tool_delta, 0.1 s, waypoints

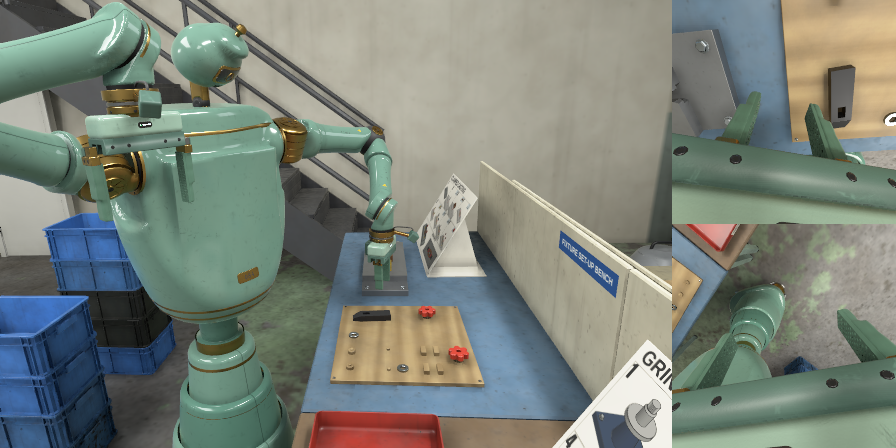R -268 137 608, 0 100 0, -64 0 -76, 110. L 109 513 1153, 0 100 1, -40 1 -91, 50. Base. Camera 588, -1 28 96, 100 4 0

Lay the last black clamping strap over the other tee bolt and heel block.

R500500500500500500500 L496554507500500469500 B500500500
